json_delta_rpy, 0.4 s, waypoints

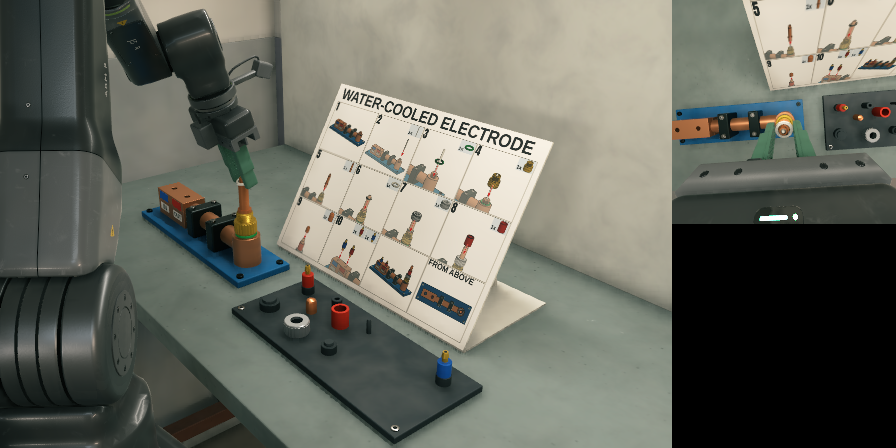R 512 274 162, 30 -5 -95, -17 -99 0, 25. Base. Camera -155 -508 555, 68 60 -42, 66 -75 0

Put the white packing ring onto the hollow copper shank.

{"arm": {"position": {"x": -0.4, "y": -0.5, "z": -5.9}, "grip": 0.00}, "base": {"forward": 0.0, "left": 0.1, "turn_left": 0.0}}
